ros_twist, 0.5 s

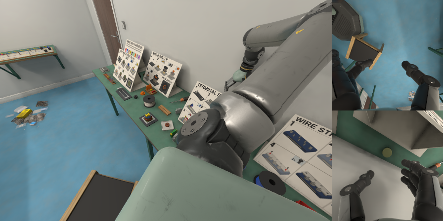R 1 -798 240, 1 -4 -100, 99 17 0, 63, tips 0 -41 145, 23 39 147, 0 39 147, -23 39 147. L 579 440 234, -1 -3 -100, 73 68 -3, 66, tips 0 42 141, 23 -102 129, 0 -42 143, -23 -102 129. Base. Head -63 43. Camera 91 -75 660, 33 -65 -69, -89 -46 0

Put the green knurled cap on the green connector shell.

right_twist: {linear: {x: -0.002, y: -0.007, z: -0.195}, angular: {x: -0.04, y: -0.01, z: 0.27}}
right_gripper: {position: 0.064}
right_thumb: {thumb_x: 0.000, thumb_y: 0.002, thumb_z: 0.000}
right_index: {index_x: 0.000, index_y: 0.000, index_z: 0.000}
right_middle: {middle_x: 0.000, middle_y: 0.000, middle_z: 0.000}
right_ring: {ring_x: 0.000, ring_y: 0.000, ring_z: 0.000}
left_twist: {linear: {x: 0.000, y: 0.000, z: 0.000}, angular: {x: 0.00, y: 0.00, z: 0.00}}
left_gripper: {position: 0.066}
left_thumb: {thumb_x: 0.000, thumb_y: 0.000, thumb_z: 0.000}
left_index: {index_x: 0.000, index_y: 0.000, index_z: 0.000}
left_middle: {middle_x: 0.000, middle_y: 0.000, middle_z: 0.000}
left_ring: {ring_x: 0.000, ring_y: 0.000, ring_z: 0.000}
cmd_vel: {linear: {x: 0.000, y: 0.000}, angular: {z: 0.000}}
head: {pan: 0.00, tilt: 0.00}
